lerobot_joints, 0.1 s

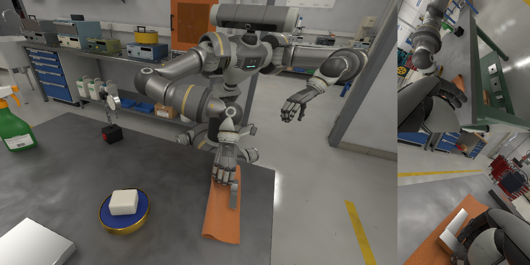R joints 89 68 -80 115 41 -77 84, 622 -333 26, 0 0 -100, 86 -51 0, 14, tips 14 26 104, 18 53 105, 3 52 105, -11 51 102, -24 48 92. L joints 118 35 -92 111 108 -53 -36, 544 -29 151, 17 -5 -98, 25 97 -1, 48, tips 12 -9 105, 18 -70 105, 3 -70 106, -10 -70 102, -23 -72 92. Torso joints 182. Camera 953 -603 453, -76 37 -53, 40 91 6
{"right_j1.pos": 89.0, "right_j2.pos": 68.5, "right_j3.pos": -79.8, "right_j4.pos": 114.7, "right_j5.pos": 40.8, "right_j6.pos": -77.0, "right_j7.pos": 83.7, "right_grip.pos": 17, "right_thumb_x.pos": 13.6, "right_thumb_y.pos": 25.6, "right_thumb_z.pos": 104.0, "right_index_x.pos": 17.8, "right_index_y.pos": 52.8, "right_index_z.pos": 105.0, "right_middle_x.pos": 3.4, "right_middle_y.pos": 51.8, "right_middle_z.pos": 105.2, "right_ring_x.pos": -10.5, "right_ring_y.pos": 50.8, "right_ring_z.pos": 101.7, "right_little_x.pos": -23.6, "right_little_y.pos": 48.5, "right_little_z.pos": 92.1, "left_j1.pos": 117.9, "left_j2.pos": 35.0, "left_j3.pos": -92.0, "left_j4.pos": 111.1, "left_j5.pos": 107.5, "left_j6.pos": -52.7, "left_j7.pos": -36.2, "left_grip.pos": 60, "left_thumb_x.pos": 12.4, "left_thumb_y.pos": -8.8, "left_thumb_z.pos": 104.5, "left_index_x.pos": 17.6, "left_index_y.pos": -69.9, "left_index_z.pos": 105.5, "left_middle_x.pos": 3.2, "left_middle_y.pos": -69.5, "left_middle_z.pos": 105.5, "left_ring_x.pos": -10.3, "left_ring_y.pos": -69.6, "left_ring_z.pos": 102.2, "left_little_x.pos": -23.0, "left_little_y.pos": -71.9, "left_little_z.pos": 92.0, "t1.pos": 181.6}

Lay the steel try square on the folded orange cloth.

{"right_j1.pos": 88.5, "right_j2.pos": 68.3, "right_j3.pos": -79.9, "right_j4.pos": 114.6, "right_j5.pos": 40.2, "right_j6.pos": -76.6, "right_j7.pos": 84.1, "right_grip.pos": 0, "right_thumb_x.pos": 11.8, "right_thumb_y.pos": 52.6, "right_thumb_z.pos": 92.0, "right_index_x.pos": 17.0, "right_index_y.pos": 37.8, "right_index_z.pos": 99.1, "right_middle_x.pos": 3.8, "right_middle_y.pos": 41.7, "right_middle_z.pos": 101.0, "right_ring_x.pos": -9.6, "right_ring_y.pos": 47.7, "right_ring_z.pos": 100.6, "right_little_x.pos": -23.5, "right_little_y.pos": 48.4, "right_little_z.pos": 92.1, "left_j1.pos": 117.9, "left_j2.pos": 35.0, "left_j3.pos": -92.0, "left_j4.pos": 111.1, "left_j5.pos": 107.5, "left_j6.pos": -52.7, "left_j7.pos": -36.3, "left_grip.pos": 59, "left_thumb_x.pos": 12.2, "left_thumb_y.pos": -8.7, "left_thumb_z.pos": 104.4, "left_index_x.pos": 17.6, "left_index_y.pos": -69.9, "left_index_z.pos": 105.5, "left_middle_x.pos": 3.2, "left_middle_y.pos": -69.5, "left_middle_z.pos": 105.5, "left_ring_x.pos": -11.1, "left_ring_y.pos": -69.9, "left_ring_z.pos": 102.7, "left_little_x.pos": -23.7, "left_little_y.pos": -71.4, "left_little_z.pos": 92.2, "t1.pos": 181.7}
